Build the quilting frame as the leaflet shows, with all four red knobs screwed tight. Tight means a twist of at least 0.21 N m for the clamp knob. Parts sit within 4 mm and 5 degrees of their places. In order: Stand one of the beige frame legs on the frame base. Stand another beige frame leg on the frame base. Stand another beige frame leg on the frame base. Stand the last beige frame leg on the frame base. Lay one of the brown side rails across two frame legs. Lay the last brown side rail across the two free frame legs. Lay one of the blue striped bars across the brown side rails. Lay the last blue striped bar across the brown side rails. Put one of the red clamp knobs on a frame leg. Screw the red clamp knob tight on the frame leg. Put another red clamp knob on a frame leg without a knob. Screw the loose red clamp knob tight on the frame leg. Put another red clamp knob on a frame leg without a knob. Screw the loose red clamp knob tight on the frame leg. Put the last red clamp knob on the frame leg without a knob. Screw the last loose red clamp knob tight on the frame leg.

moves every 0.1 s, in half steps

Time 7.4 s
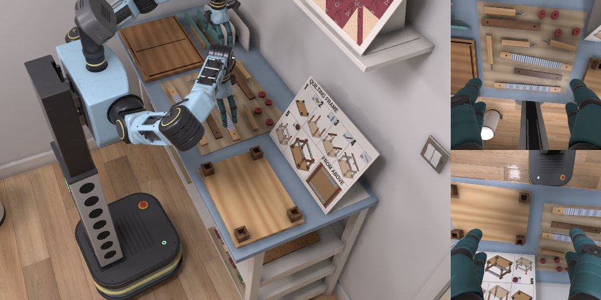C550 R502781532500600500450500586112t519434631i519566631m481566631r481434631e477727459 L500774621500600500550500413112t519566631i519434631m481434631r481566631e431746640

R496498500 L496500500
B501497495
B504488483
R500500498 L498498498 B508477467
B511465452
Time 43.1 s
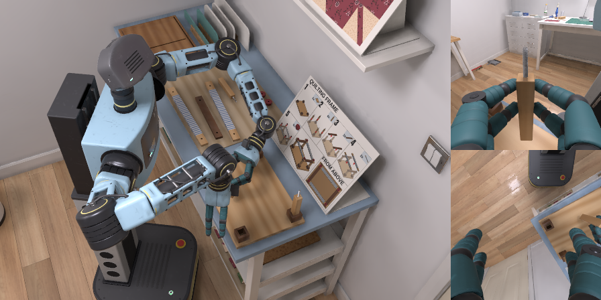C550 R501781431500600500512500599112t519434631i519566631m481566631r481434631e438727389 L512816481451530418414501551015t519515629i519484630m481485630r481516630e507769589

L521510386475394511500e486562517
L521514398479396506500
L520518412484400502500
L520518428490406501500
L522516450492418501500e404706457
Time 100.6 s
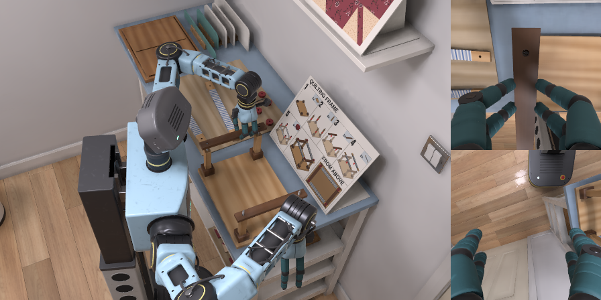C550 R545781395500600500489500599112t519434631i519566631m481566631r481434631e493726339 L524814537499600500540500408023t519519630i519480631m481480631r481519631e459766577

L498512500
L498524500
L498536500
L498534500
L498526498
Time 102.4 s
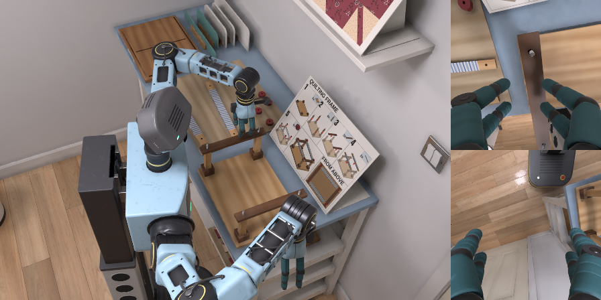C550 R545781395500600500489500599112t519434631i519566631m481566631r481434631e493726339 L523812543499600500517500402042t519529631i519471631m481471631r481530631e454765576

L465498633500618498500
L462526645500622500500
L462556643500620500500
L465580633502614500500
L469598615502604498500
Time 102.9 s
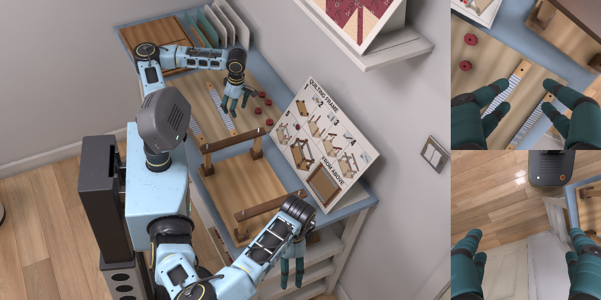C550 R545781395500600500489500599112t519434631i519566631m481566631r481434631e493726339 L516819572500600499437499422044t519530631i519470631m481470631r481530631e439764573

L476608592502590498500
L481604566502574498500
L487590545502556498500
L491564525502538498500e508506503
L495536510e506508503
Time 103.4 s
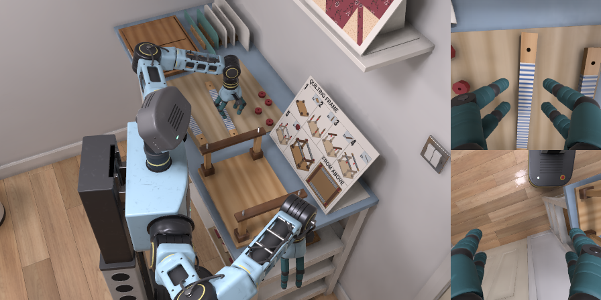C550 R545781395500600500489500599112t519434631i519566631m481566631r481434631e493726339 L512839587500600499407500464044t519530631i519470631m481470631r481530631e439764573

L498514502502508500500
hold
hold
hold
L498516498t500499500
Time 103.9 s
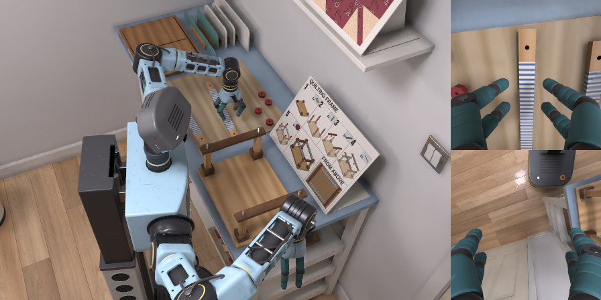C550 R545781395500600500489500599112t519434631i519566631m481566631r481434631e493726339 L512841587500600499406500467044t519530631i519470631m481470631r481530631e440765574

L496536498t500494499i500509499m500509499r500491499
L496556498t500498500i500502500m500503500r500497500
L496564498t500492499i500512498m500512498r500488498
L498560498t500501500i500498500m500498500r500502500
L498550498502500498500
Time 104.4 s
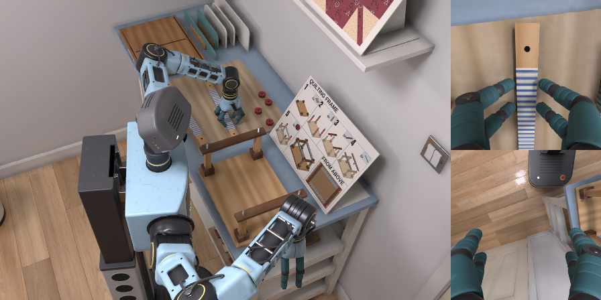C550 R545781395500600500489500599112t519434631i519566631m481566631r481434631e493726339 L512852587500600499406499467032t519525631i519476630m481477630r481523630e443765574

L498530498i500495501m500495501r500505501
hold
L496502498
Lt500496500i500505500m500505500r500495500
Li500505500m500505500
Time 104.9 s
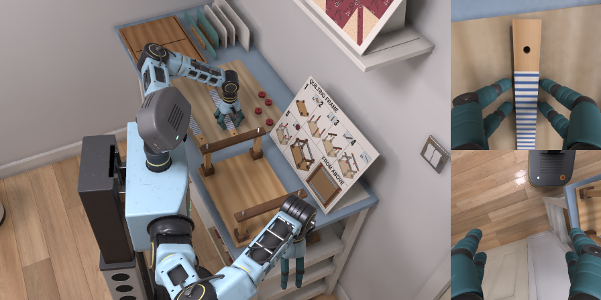C550 R545781395500600500489500599112t519434631i519566631m481566631r481434631e493726339 L512855587500600500406500467035t519525631i519475631m481475631r481526631e444766575

Lt500496500i500505500m500505500
Lt500496500i500505500m500505500r500495500
Lt500496500i500505500m500505500r500495500
Lt500498500i500505500m500505500
Lt500494498i500509497m500509497r500491497
Lt500482492i500528487m500528487r500472487
Lt500471485i500542473m500542473r500457473
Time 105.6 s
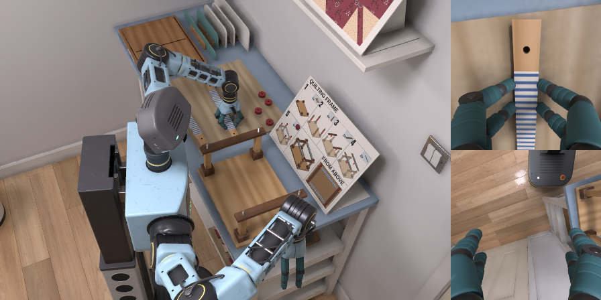C550 R545781395500600500489500599112t519434631i519566631m481566631r481434631e493726339 L512855587501600500406501467025t519521630i519480631m481480631r481521631e444766575

Lt500468483i500545468m500545468r500455469
Lt500470484
Li500545468
Lm500545468
L498498500
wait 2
L498496498
L498494498
L500486498
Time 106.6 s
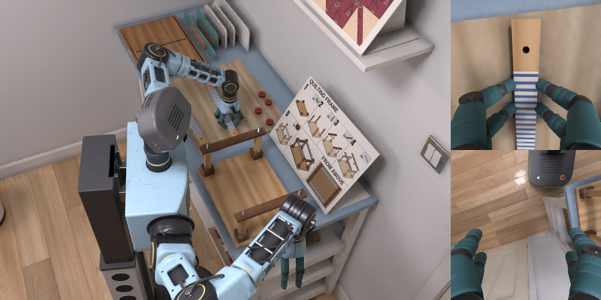C550 R545781395500600500489500599112t519434631i519566631m481566631r481434631e493726339 L512855587501600500406501467023t519519630i519480631m481481631r481520630e444765575

L498464498
L498442498
L498424500
L498422498
L498444500
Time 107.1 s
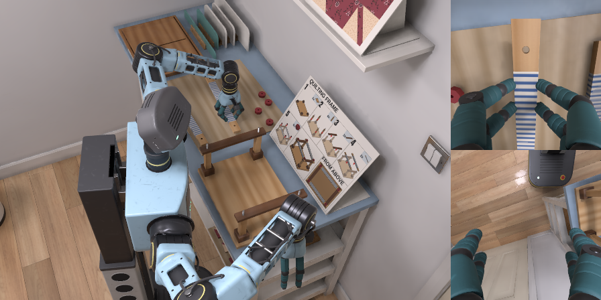C550 R545781395500600500489500599112t519434631i519566631m481566631r481434631e493726339 L512842587501600500406501467023t519519629i519480631m481481631r481520630e440764574

L498470498
hold
hold
hold
hold
L495470487500520500500e490506497
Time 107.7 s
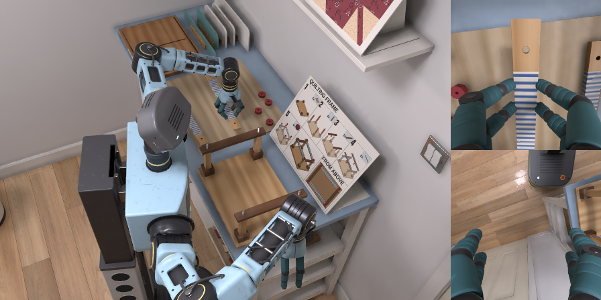C550 R545781395500600500489500599112t519434631i519566631m481566631r481434631e493726339 L512840587501600500406500467023t519519629i519480631m481481631r481520630e439764573

L493440475500540500500
L489408457502566500500
L484394442502582502500
L484392430502592502500
L486396422500596502500
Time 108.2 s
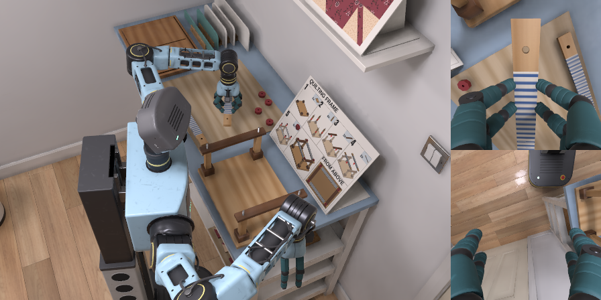C550 R545781395500600500489500599112t519434631i519566631m481566631r481434631e493726339 L510823578501600500401501511023t519519629i519480631m481481631r481520630e433763571

L493406417500598502500e498506500
L499416413498600502500e515508506
L508428412500600502500e529512513
L518438411500598502500
L527448414500598502500
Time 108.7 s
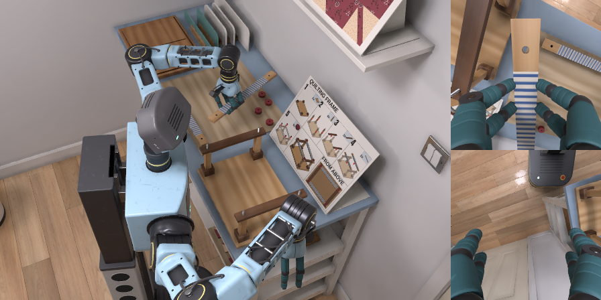C550 R545781395500600500489500599112t519434631i519566631m481566631r481434631e493726339 L510806561500600500432500573023t519519629i519480631m481481631r481520630e436764572

L539456418498598502500
L551464423498600502500
L560472428498598500500
L570480433500598500500
L579486440498598498500
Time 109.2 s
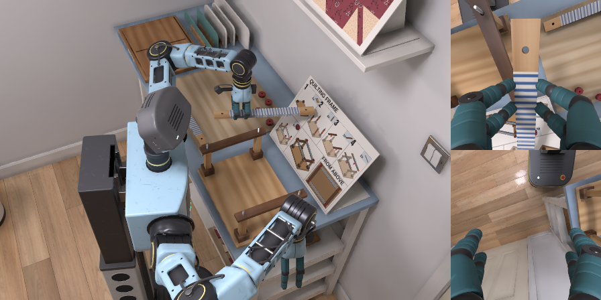C550 R545781395500600500489500599112t519434631i519566631m481566631r481434631e493726339 L521799545499600500497500600023t519519629i519480631m481481631r481520630e455764576

L586494447498598498500t500471486i500545467m500545467
L592498454498596498500
L591504462500594498500
L588506467500590498500
L579508474500586498500e575502476
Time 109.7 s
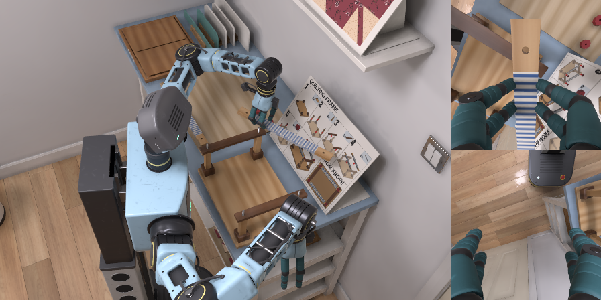C550 R545781395500600500489500599112t519434631i519566631m481566631r481434631e493726339 L540799536498600500563501578023t519519629i519480631m481481631r481520630e479765574

L570510482500578498500e561496478
L556510488500566496500e548500481
L541508490500552496500e534502486
L525506495498532496500
L510502499
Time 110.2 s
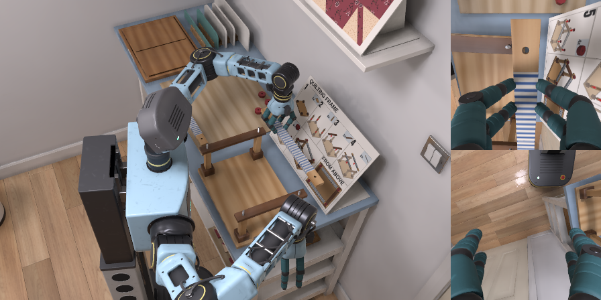C550 R545781395500600500489500599112t519434631i519566631m481566631r481434631e493726339 L552801532499600500591501541023t519519629i519480631m481481631r481520630e489765570

L500500500500504498500
hold
L498498500
hold
L492504497498500500500
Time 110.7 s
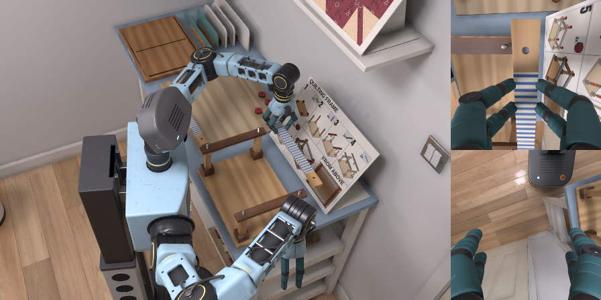C550 R545781395500600500489500599112t519434631i519566631m481566631r481434631e493726339 L553801532500600501592500540023t519519629i519480631m481481631r481520630e489765570

L481516494
L467528488496500500500
L457538485494502497500
L455540485
L461536486
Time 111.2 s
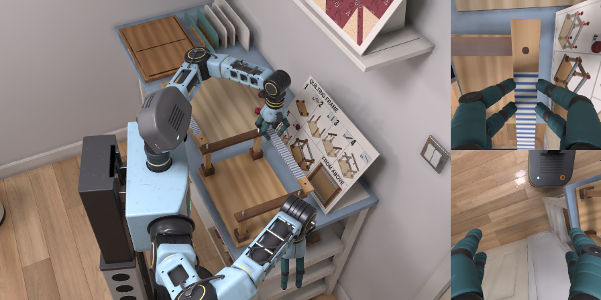C550 R545781395500600500489500599112t519434631i519566631m481566631r481434631e493726339 L546808530501600498592500539023t519519629i519480631m481481631r481520630e484767572

L473530489
L485524494498500502500
L492522497
L496518500
L496514500
